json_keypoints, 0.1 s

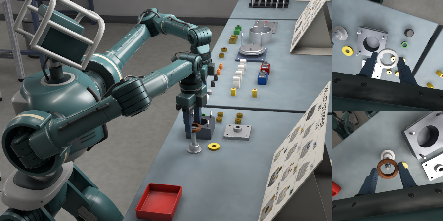R 402 133 97, 0 0 -100, 30 95 0, 46. L 394 299 121, 0 0 -100, -5 100 0, 46. Base. Camera 798 -1342 943, -28 84 -46, 96 28 -7
{"right": {"points": [401.6, 133.2, 216.5, 391.7, 102.2, 96.5, 411.7, 164.7, 96.6]}, "left": {"points": [394.4, 298.9, 241.4, 392.8, 331.3, 121.3, 395.9, 265.7, 121.5]}, "base": [0.0, 0.0, 0.000]}

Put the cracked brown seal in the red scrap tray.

{"right": {"points": [400.5, 123.6, 235.6, 392.1, 97.2, 115.6, 409.0, 150.3, 115.6]}, "left": {"points": [394.3, 298.7, 241.5, 393.0, 326.4, 121.4, 395.7, 270.6, 121.6]}, "base": [0.0, -0.1, 0.000]}
